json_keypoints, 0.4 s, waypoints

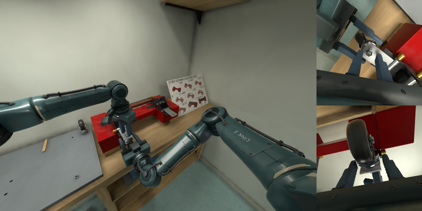R 498 24 126, 94 35 0, -35 94 0, 56. L 500 24 165, 0 0 -100, 71 71 0, 28. Base. Head -15 31. Camera 116 -24 522, 83 -23 -52, -27 -96 0
{"right": {"points": [385.6, -18.4, 126.0, 511.3, -12.0, 125.7, 484.7, 59.2, 125.7]}, "left": {"points": [499.6, 24.4, 284.6, 516.6, 41.1, 164.6, 482.6, 6.9, 164.7]}, "base": [0.0, 0.0, 0.000], "head": [-0.269, 0.541]}

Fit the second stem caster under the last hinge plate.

{"right": {"points": [354.4, -30.3, 126.3, 480.1, -23.9, 126.0, 453.5, 47.3, 125.9]}, "left": {"points": [501.0, 32.7, 310.3, 517.3, 49.9, 190.2, 484.2, 14.8, 190.3]}}
